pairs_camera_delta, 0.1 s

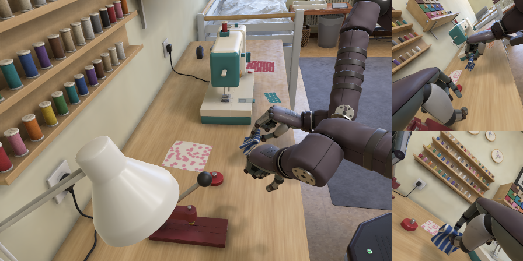R 187 18 993, -68 50 54, -70 -67 -27, 0, tips 15 31 140, 15 45 142, 7 37 66, -9 37 58, -23 35 52. L 177 129 797, -3 68 73, 41 67 -61, 11, tips 15 -22 140, 16 -61 141, 7 -35 80, -9 -32 70, -22 -32 63. Camera 674, -8 -83 -55

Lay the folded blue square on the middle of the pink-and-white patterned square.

R: position x=-62 y=-6 z=+19 rotation rx=-0.2 ry=-1.0 rz=+0.6 grip=+1 thumb thumb_x=+1 thumb_y=+12 thumb_z=-3 index index_x=+2 index_y=-14 index_z=-7 middle middle_x=+0 middle_y=+0 middle_z=+0 ring ring_x=+0 ring_y=-1 ring_z=+0 little little_x=+0 little_y=+0 little_z=+0 | L: position x=+0 y=+0 z=+0 grip=+1 thumb thumb_x=+0 thumb_y=+1 thumb_z=+0 middle middle_x=+0 middle_y=+0 middle_z=+0 ring ring_x=+0 ring_y=+0 ring_z=+0 little little_x=+0 little_y=+0 little_z=+0
